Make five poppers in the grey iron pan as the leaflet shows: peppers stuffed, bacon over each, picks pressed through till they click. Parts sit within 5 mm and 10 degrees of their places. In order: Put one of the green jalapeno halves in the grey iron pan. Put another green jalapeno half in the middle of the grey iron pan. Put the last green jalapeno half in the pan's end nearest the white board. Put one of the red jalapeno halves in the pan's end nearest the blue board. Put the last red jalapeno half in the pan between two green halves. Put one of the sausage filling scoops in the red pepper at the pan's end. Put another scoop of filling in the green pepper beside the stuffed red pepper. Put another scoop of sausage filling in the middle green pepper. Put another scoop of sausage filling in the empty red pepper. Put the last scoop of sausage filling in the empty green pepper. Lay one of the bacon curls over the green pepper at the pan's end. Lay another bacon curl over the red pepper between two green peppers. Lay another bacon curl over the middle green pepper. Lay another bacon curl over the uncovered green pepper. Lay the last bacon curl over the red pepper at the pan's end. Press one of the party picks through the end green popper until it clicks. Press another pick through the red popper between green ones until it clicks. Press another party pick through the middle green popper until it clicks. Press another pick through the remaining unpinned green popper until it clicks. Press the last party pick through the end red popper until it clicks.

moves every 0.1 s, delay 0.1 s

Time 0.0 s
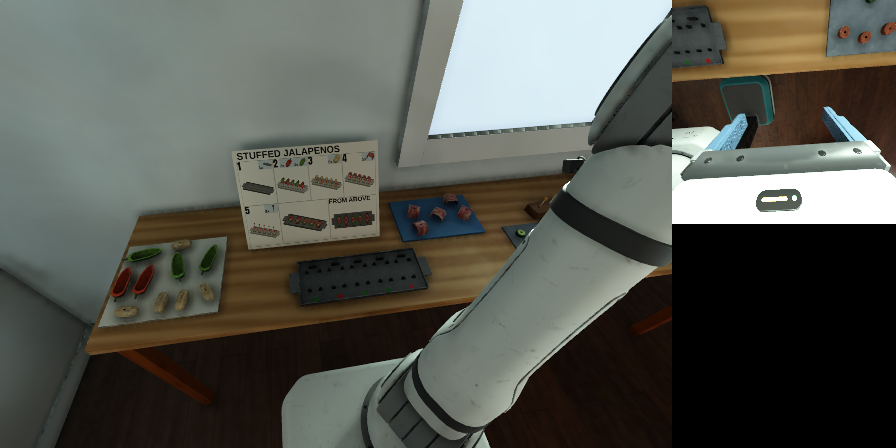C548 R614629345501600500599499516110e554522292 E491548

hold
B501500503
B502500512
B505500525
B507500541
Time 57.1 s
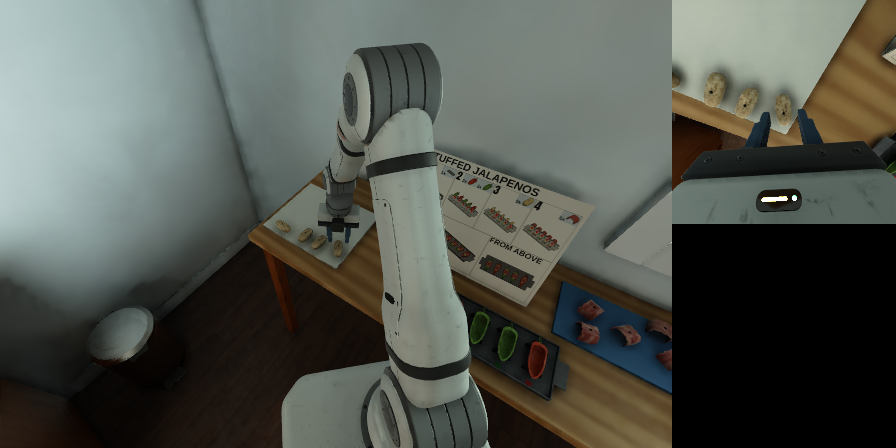C548 R502677389500600500600500493039e515542336 E491548

R499508496
R499513496
R499516497500499500500
R499515498
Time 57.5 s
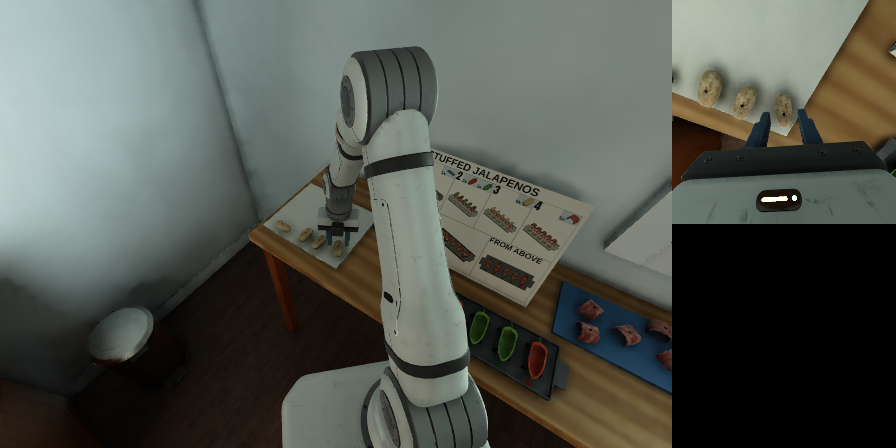C548 R501682388500600500600500494039e514545338 E491548

R499511499
R500506500
R501504500
hold
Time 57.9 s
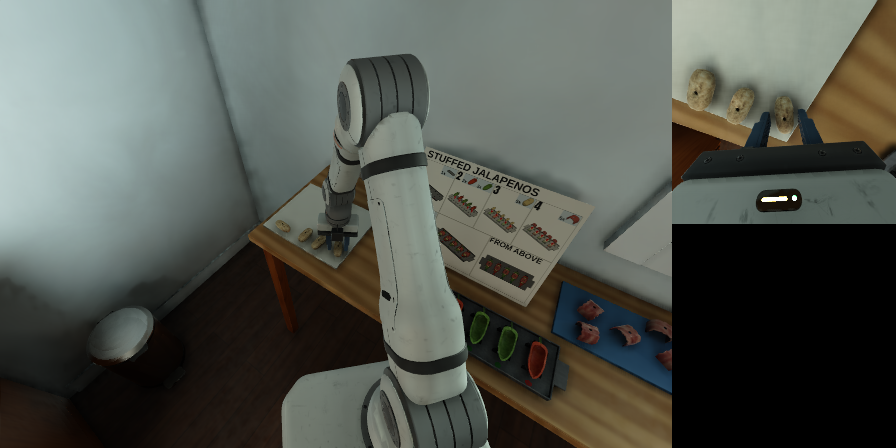C548 R501685388500600500600500494039e514547340 E491548

hold
R500499500500500500484
hold
hold
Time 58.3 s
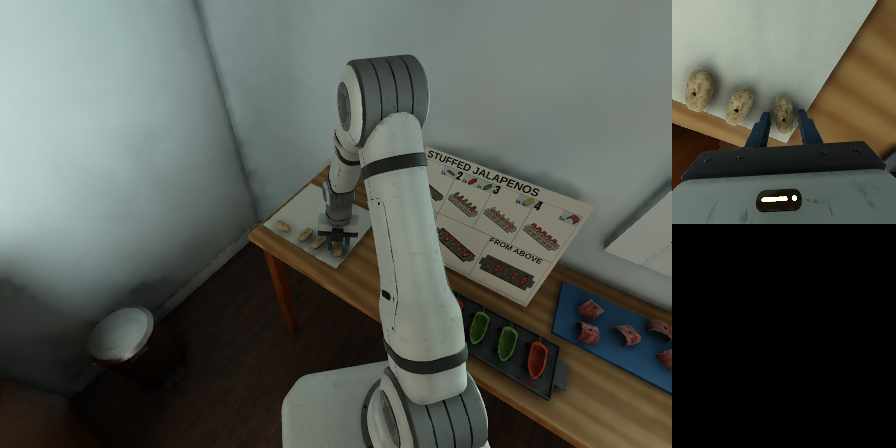C548 R501685388500600500600500494030e514547340 E491548

hold
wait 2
R500493500
R501484499
R505470496500501500500
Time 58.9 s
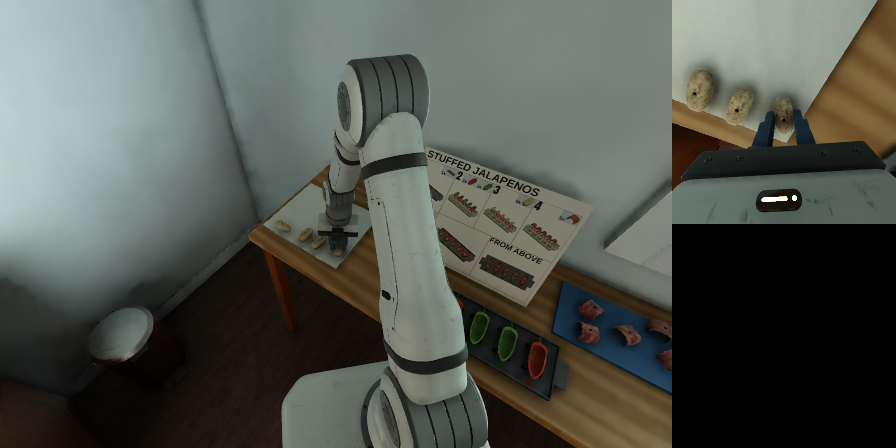C548 R501682388500600500600500494026e514545338 E491548

R513462491500502500500
R530470478500504500500
R547486466500506500500
R556497460499507500500
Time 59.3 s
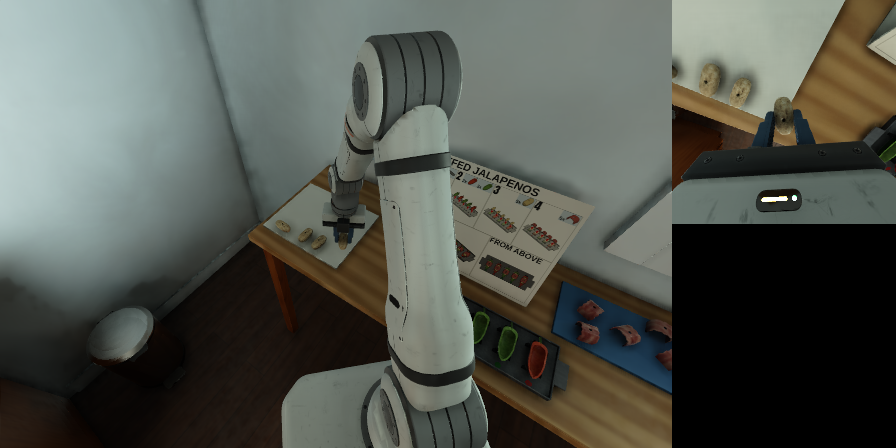C548 R513671379500600501599500489026e522535327 E491548

R558499461499507499500
R557500463500508499500
R556501464500508499500
R557501463499507499500
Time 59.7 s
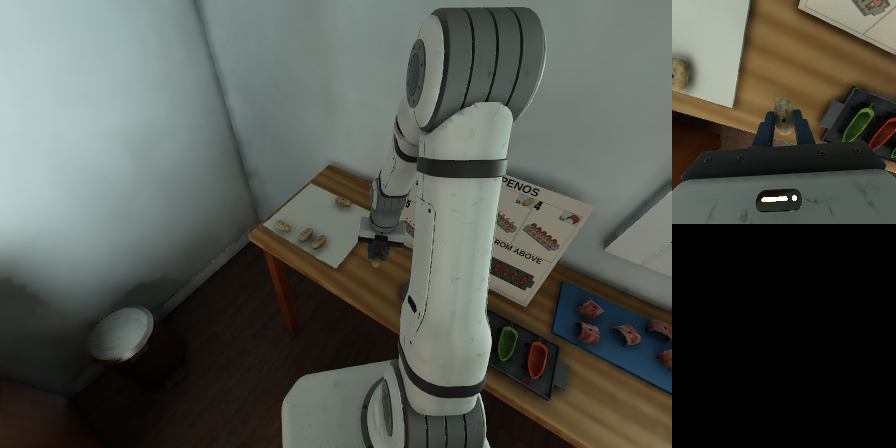C548 R536671364500600500597500478026e534530320 E491548

R558500462499507499500
R558500461500508499500
R558500461500508499500
R557500461499507499500
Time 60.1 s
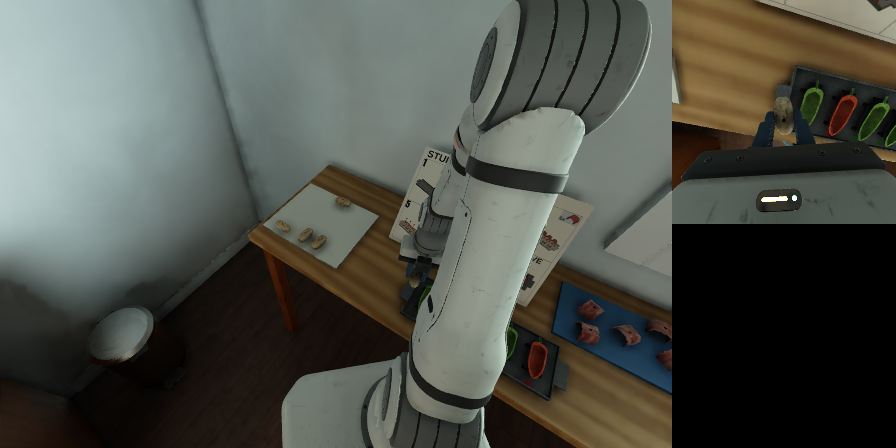C548 R560671348500600500594500467026e547527312 E491548

R557500461499507499500
R558500461500507499500
R559501462500508499500
R559501463499508499500
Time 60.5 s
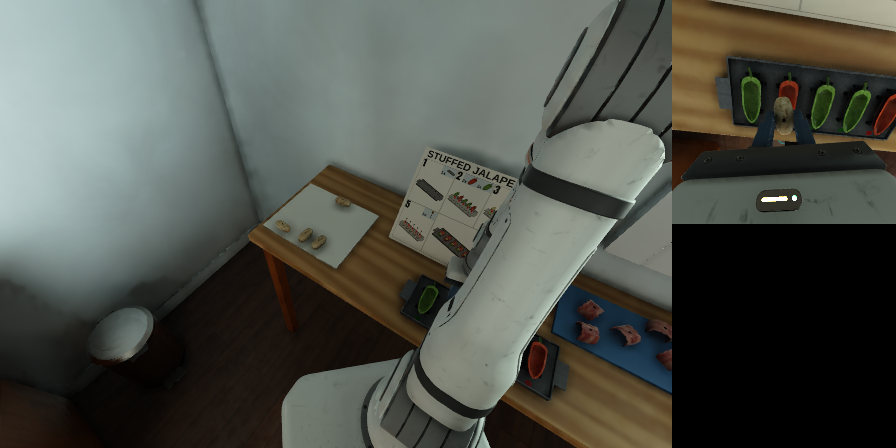C548 R584671332500600501591500458026e559527303 E491548

R557501463499507499500
R556501463499507499500
R555501463499507499500
R549503467499506500500
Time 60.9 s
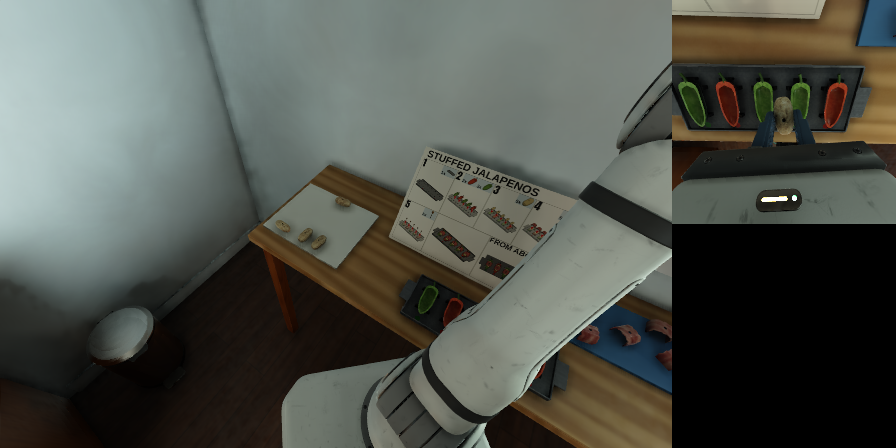C548 R604671318500600500586500449026e571529295 E491548

R539505473499505500500
R525509483499503499500
R513511492500502499500
R504510498
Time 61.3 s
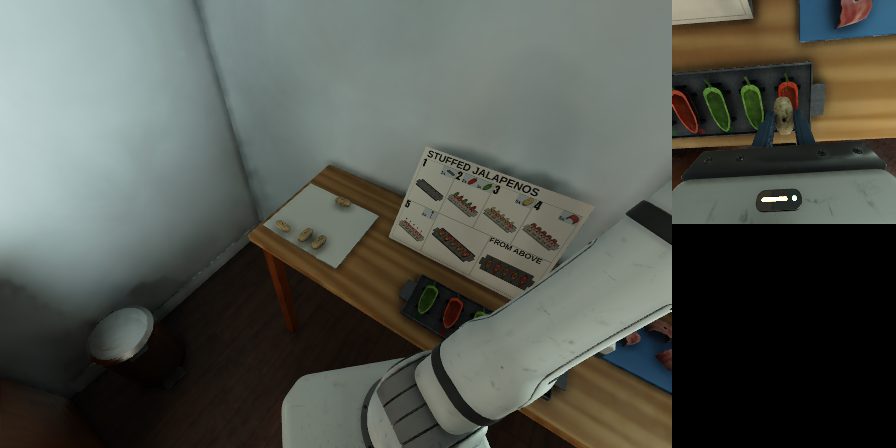C548 R618674309500600500583500444026e580532292 E491548

R501507499
hold
R500501500
hold
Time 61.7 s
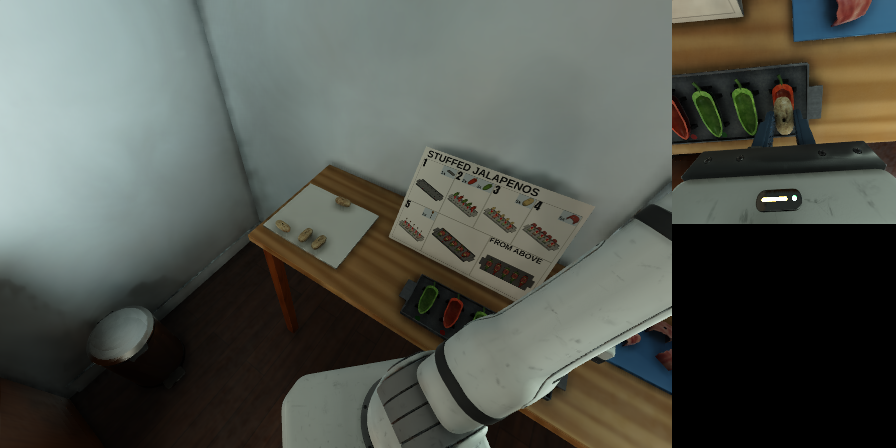C548 R618676308500600500583500444026e581533293 E491548

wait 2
R500504500
R499509499
R499512499
R500512499
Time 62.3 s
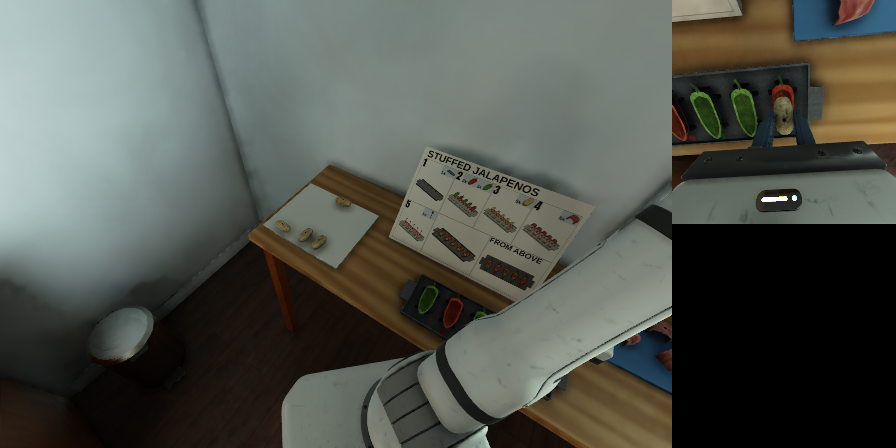C548 R618679308500600500583500444026e584535294 E491548

R500511500
R500511500
R500509500
R500506500500500500514
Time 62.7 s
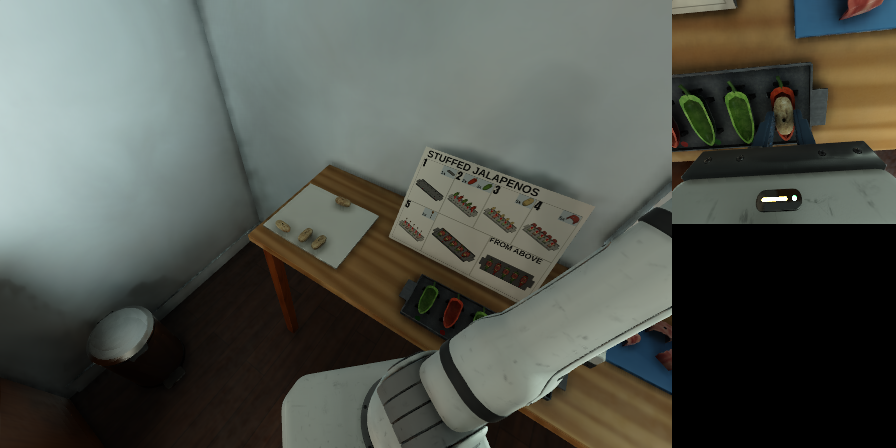C548 R618683308500600500583500444026e588538295 E491548

R501503500500500500513
hold
hold
hold
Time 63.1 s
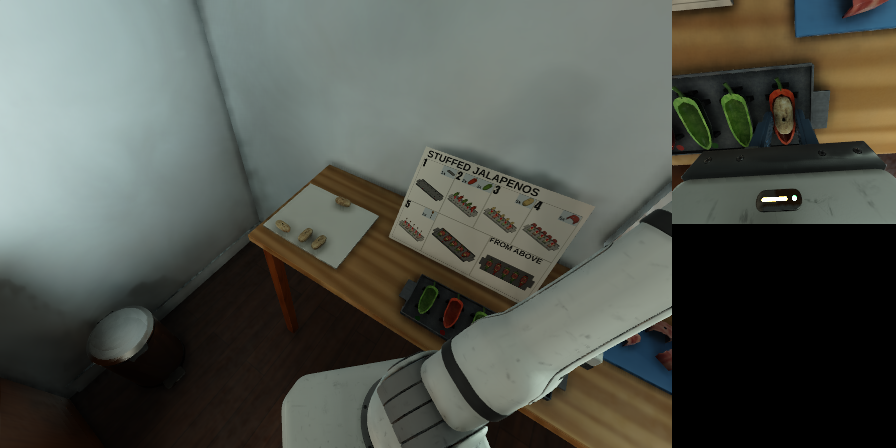C548 R618685308500600500583500444039e588539295 E491548

hold
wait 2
R500492500
R499483501
R494472506500498500500
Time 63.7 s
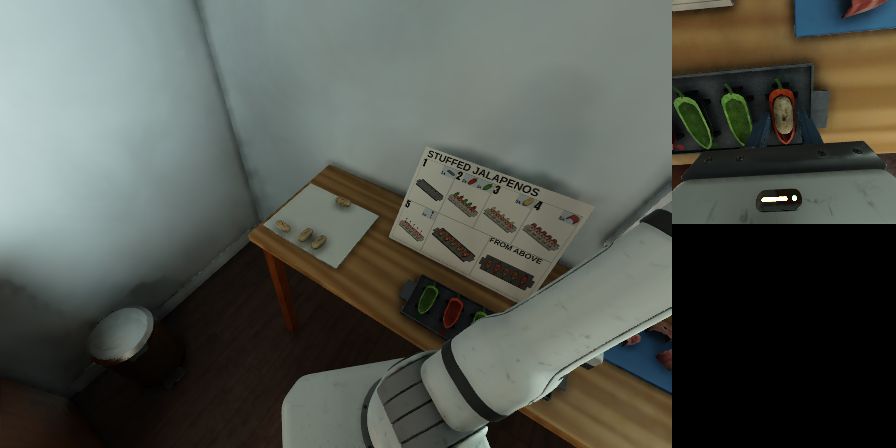C548 R618681308500600500583500444039e585537294 E491548

R487466514500495500500
R474475529500489500500
R463490543500484500500
R457499551499481500500
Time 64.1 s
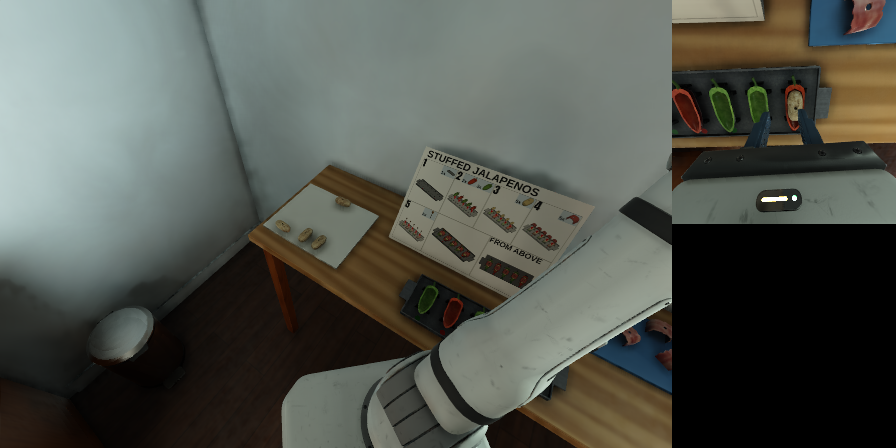C548 R609672319501600500590499456039e573530297 E491548

R455500553500481500500
R454501552501481501500
R454502552501481501500
R455502553500481501500
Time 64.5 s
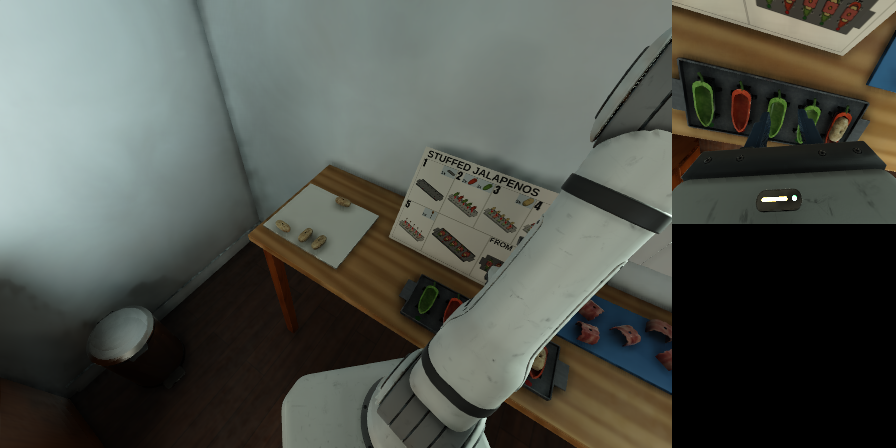C548 R590672341501600500598499482039e562530309 E491548

R454502553500481500500
R454502553501480501500
R454501554501480501500
R455500554501481501500
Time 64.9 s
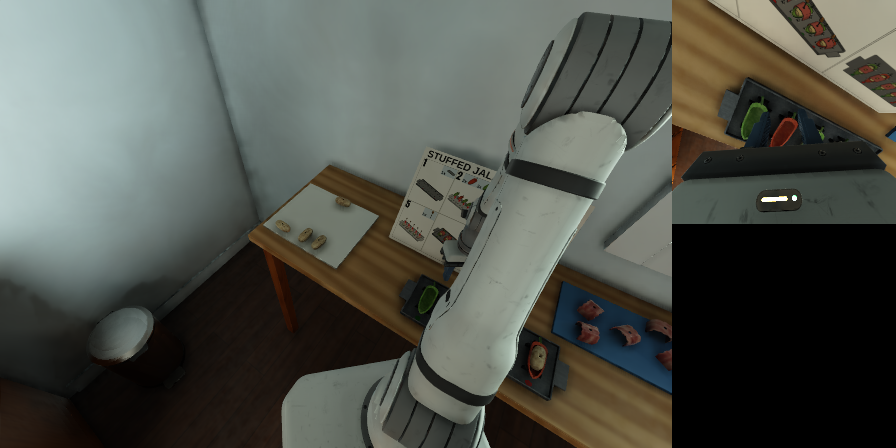C548 R571672362501600500599499510039e552533320 E491548

R455500554501481501500
R455499554501481501500
R455499554500481501500
R455500553500481500500
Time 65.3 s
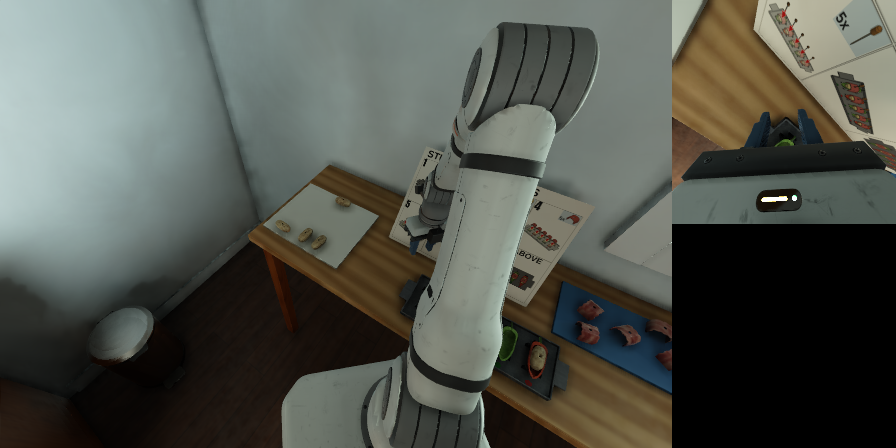C548 R554672382501600500594499534039e542538331 E491548

R455501553501481500500
R455501553501481501500
R456501554500481501500
R457502555500481501500
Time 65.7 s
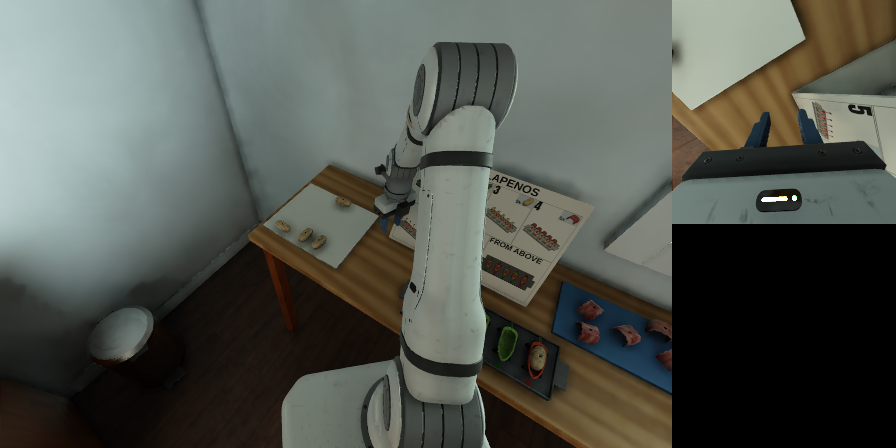C548 R536672404501600500581499558039e532546342 E491548

R458502554501481501500
R456501553501481500500
R456500551501481500500
R461501544501484500500
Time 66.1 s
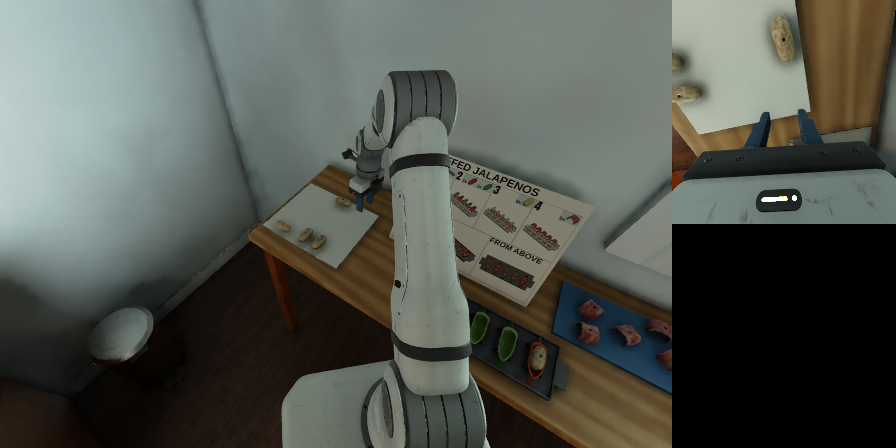C548 R515672428501600500560499580039e523559353 E491548

R469503534500487501500
R481507522500492501500
R490511511501496500500
R497510504501498500500
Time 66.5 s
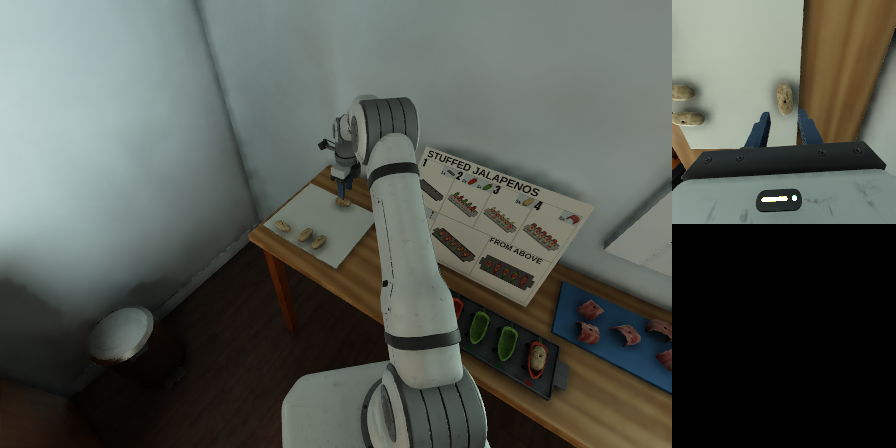C548 R506675438501600500549500587039e518570359 E491548

R499506500
R500503500
hold
hold
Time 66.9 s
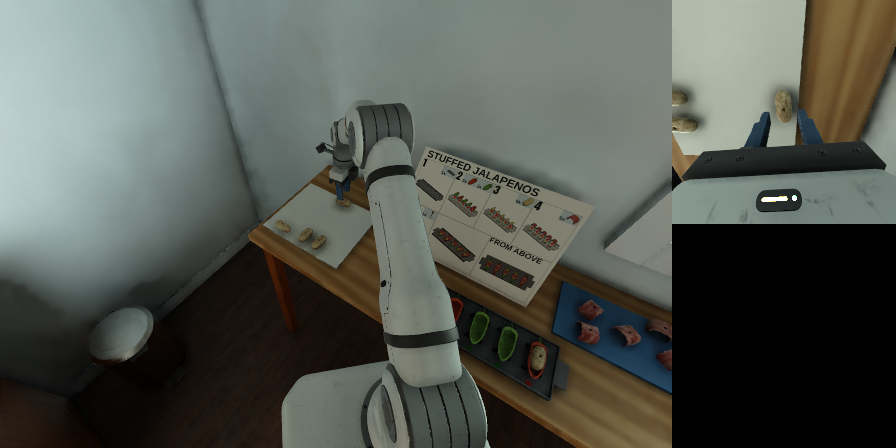C548 R506677439501600500548499588039e518571359 E491548

hold
R500504500
R500508500500501500500
R499513500
R499515500
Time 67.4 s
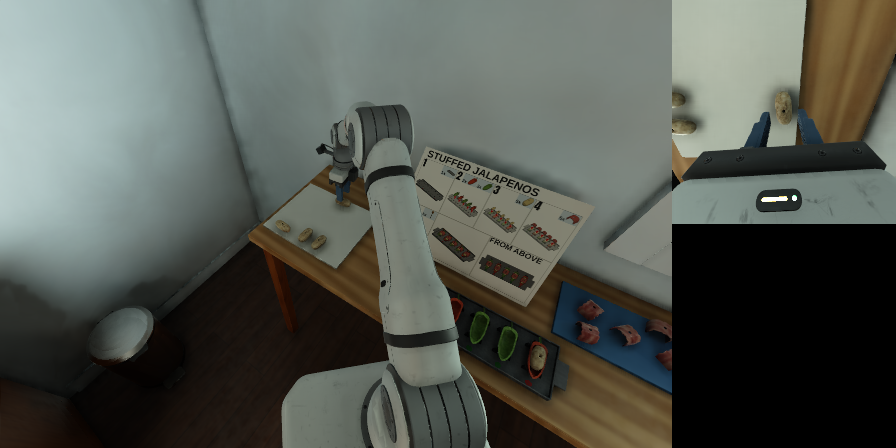C548 R506679439501600500549499587039e518572360 E491548

R499514500
R500510500
R500506499
R500503499
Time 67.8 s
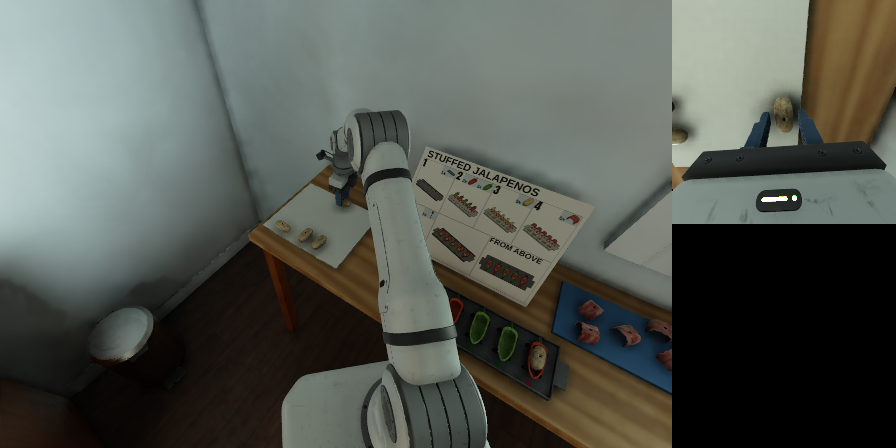C548 R505684439501600500549499587039e517575362 E491548

hold
R500500500
R500500500500500500483
hold
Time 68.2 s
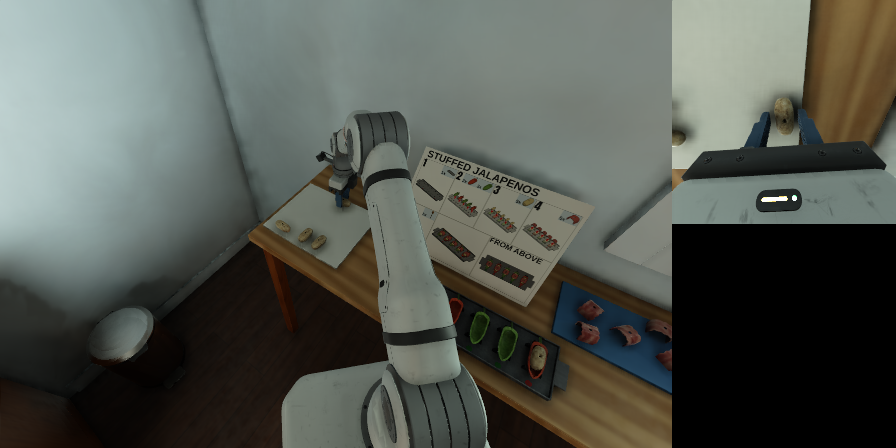C548 R505685439501600500549499587037e517575362 E491548

hold
hold
hold
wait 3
R500492500
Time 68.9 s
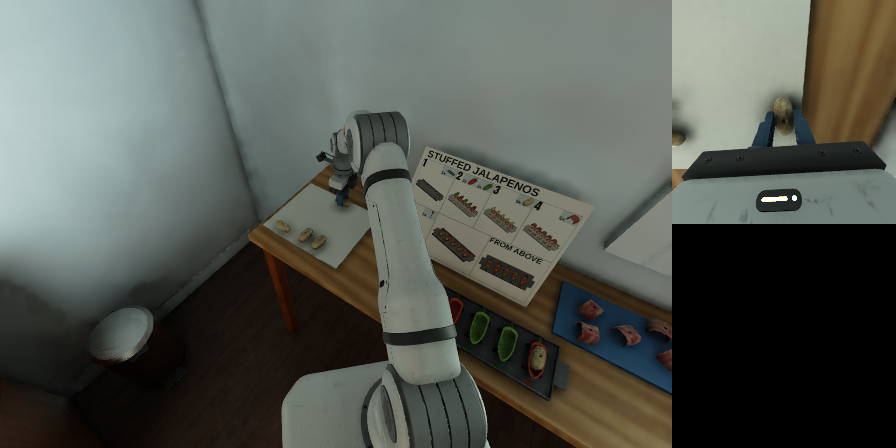C548 R505685439501600500549499587026e517575362 E491548

R501483500
R504469496500502500500
R509462488500505500500
R522470472500511500500
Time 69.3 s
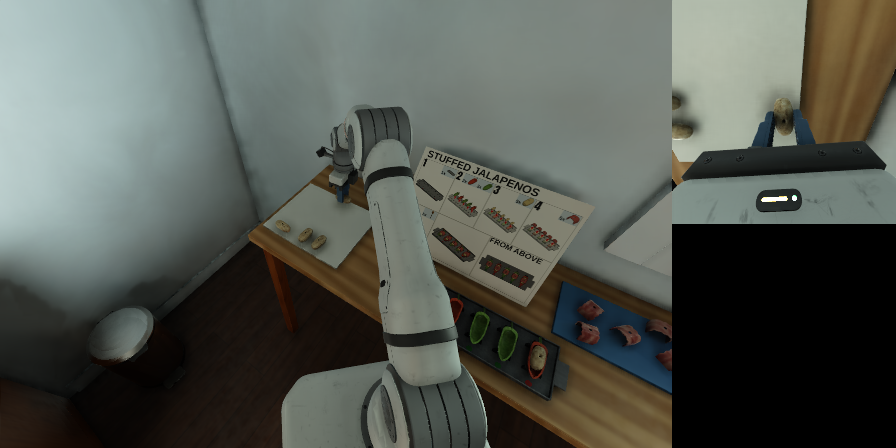C548 R506676437501600501550499586026e519567357 E491548

R536487455500517500500
R544498447500520500500
R544500446499521500500
R543499446499521500500
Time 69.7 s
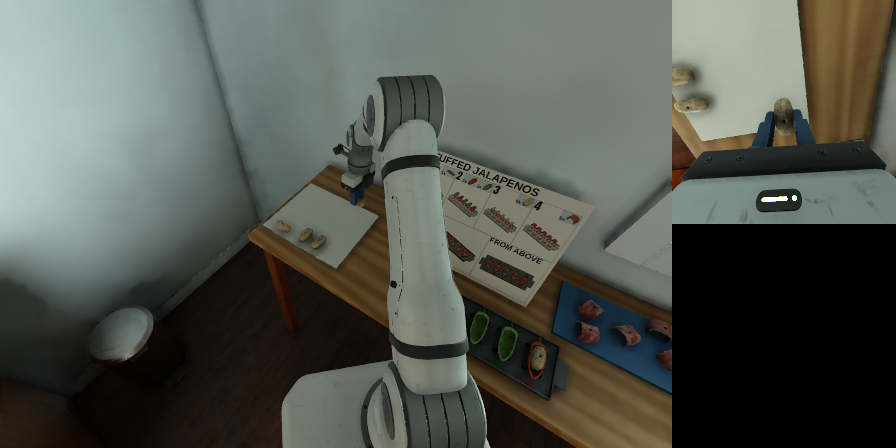C548 R523671417500600501572499569026e527551347 E491548

R543498446499521500500
R544498446499521500500
R544500446499521500500
R544500446500521500500
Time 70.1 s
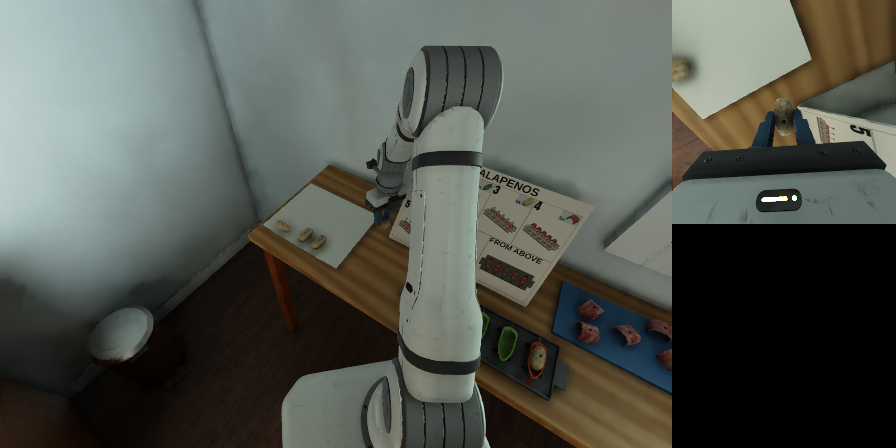C548 R542671394500600501590500544026e537540335 E491548

R544499445500521499500
R543498446499521499500
R542498447499521500500
R543499448499521500500
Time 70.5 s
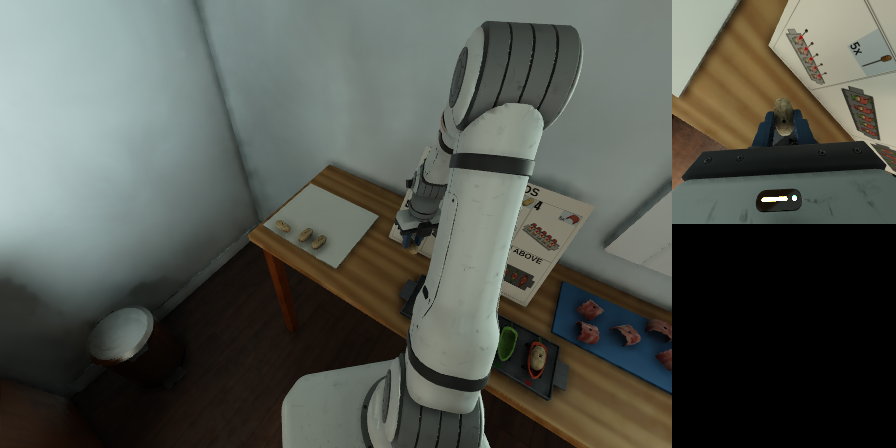C548 R557670375500600501598500518026e546533323 E491548

R544500448499521499500
R544500448499521499500
R543499448500521499500
R544499447500521500500
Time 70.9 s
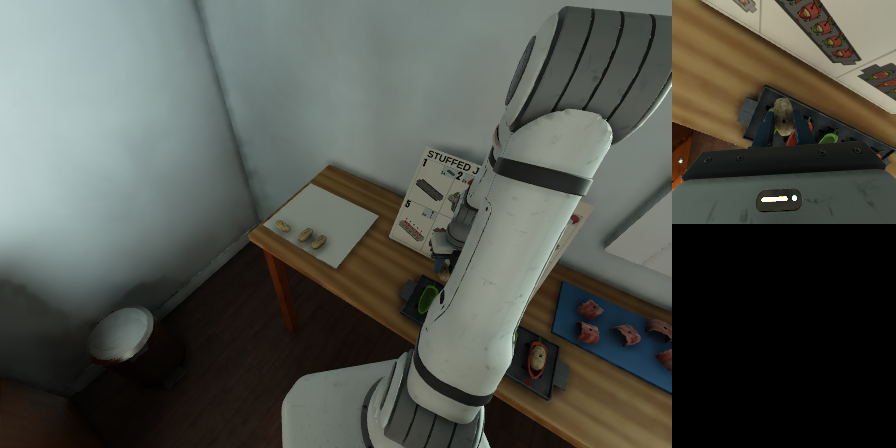C548 R575670353500600500599500488026e555529312 E491548

R545500446499520500500
R545501446499520500500
R544502448499520499500
R538504454499518499500
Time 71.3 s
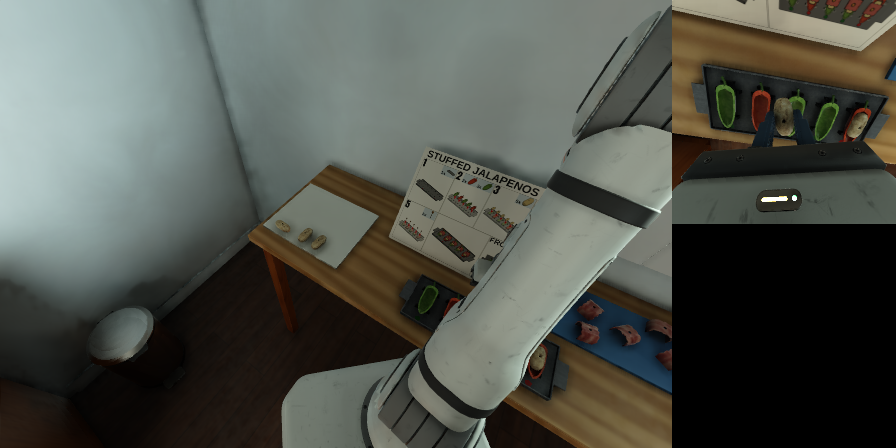C548 R593670330500600501591501459026e565528301 E491548

R531506464499514499500
R520511478499509499500
R510513490
R504512498499501500500
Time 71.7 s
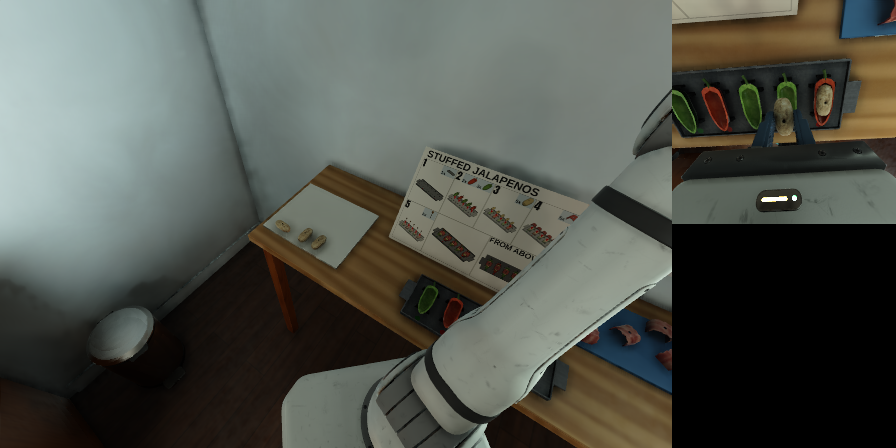C548 R604674317501600500582500443026e573530298 E491548

R502507501
R501503501
hold
R500500500
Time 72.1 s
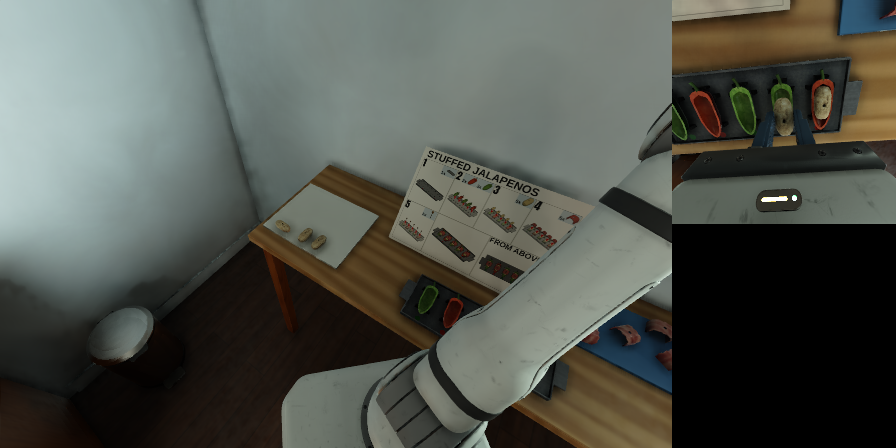C548 R605676317500600499582499443026e575531299 E491548

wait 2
R500504500
R500509500
R499512501
R499512501
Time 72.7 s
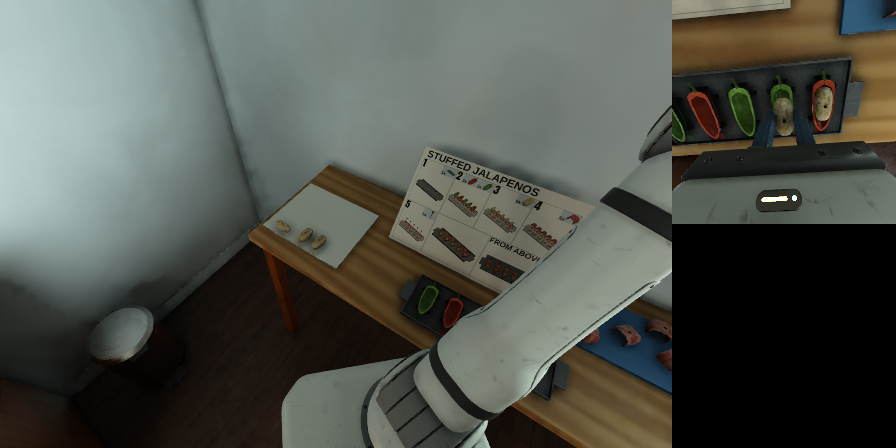C548 R605679317500600499582499443026e577533300 E491548

R499512500
R499511500
R500508500
R499505500500500500514
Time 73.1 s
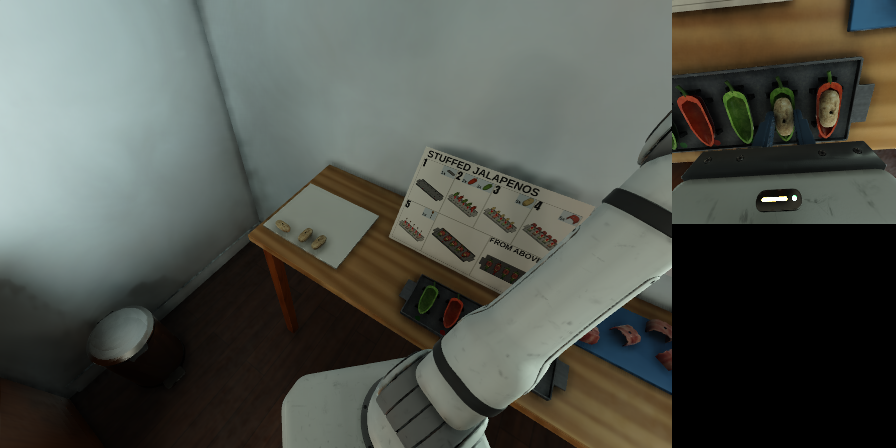C548 R604684317500600499582499443026e581536303 E491548

R500502500500500500513
hold
R500500500
hold
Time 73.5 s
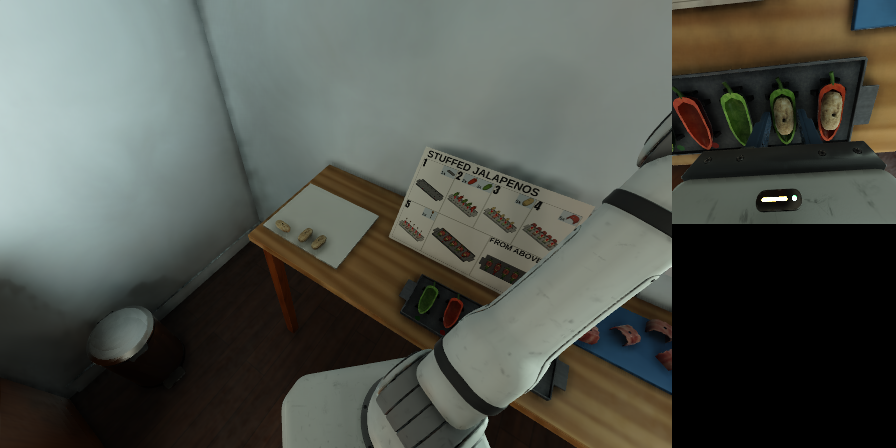C548 R604685317500600499582499443039e581537303 E491548

hold
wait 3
R500493501
R498484501
R493472504
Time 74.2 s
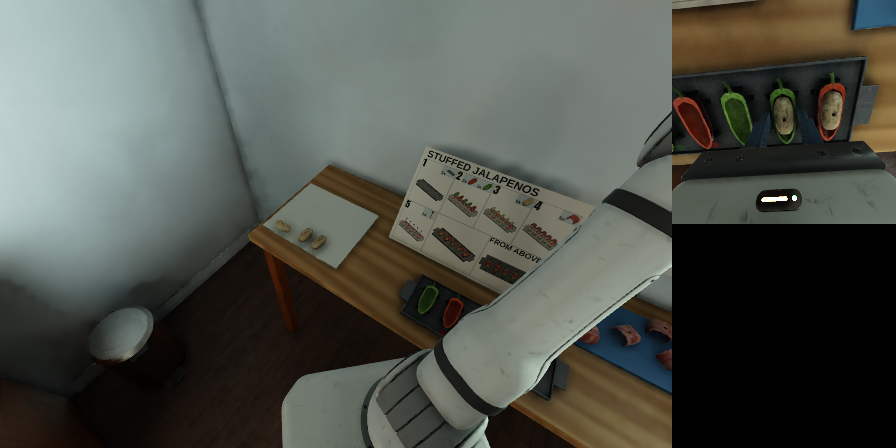C548 R604683318500600499582499443039e579535302 E491548

R485465508
R468474519500501500500
R453488529
R444498535500501500500
